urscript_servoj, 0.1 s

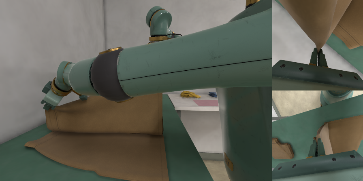R joints 135 43 -91 131 -106 126 -141, 366 -182 238, 2 -18 -98, -8 98 -18, 4. L joints 94 -7 -76 40 58 -52 89, 789 -73 128, 74 -30 -60, -8 85 -52, 4. Torso joints 205. Base. Camera 328 430 259, 20 -97 -12, -98 -20 -1
servoj([2.3487, 0.7455, -1.5842, 2.2813, -1.8535, 2.1910, -2.4625]) # right
rq_move(247) # right
servoj([1.6463, -0.1229, -1.3311, 0.6977, 1.0194, -0.9010, 1.5514]) # left
rq_move(245) # left
set_torso([0.205])
set_base([0.000, 0.000, 0.0000])

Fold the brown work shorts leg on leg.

servoj([2.3583, 0.7550, -1.5900, 2.2800, -1.8543, 2.1990, -2.4770]) # right
rq_move(255) # right
servoj([1.6463, -0.1264, -1.3335, 0.6942, 1.0096, -0.8938, 1.5539]) # left
rq_move(255) # left
set_base([0.000, 0.000, -0.0002])
